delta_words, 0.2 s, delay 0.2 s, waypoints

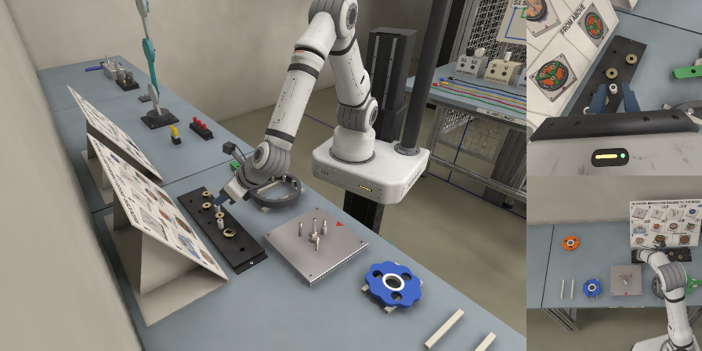R -140 548 700, -63 71 30, 43 0 90, 26. Camera 619, -3 56 82, 100 4 0

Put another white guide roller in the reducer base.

R left 1 down 2 tipaway 0
